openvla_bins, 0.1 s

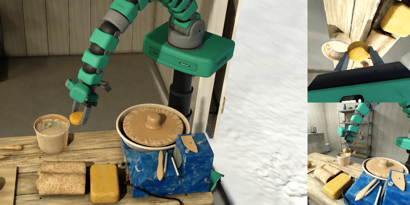R -288 55 1828, -30 88 37, 62 48 -62, 57. Camera 1295, 7 -82 -57

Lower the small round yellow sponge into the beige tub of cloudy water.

112 124 136 127 124 126 130
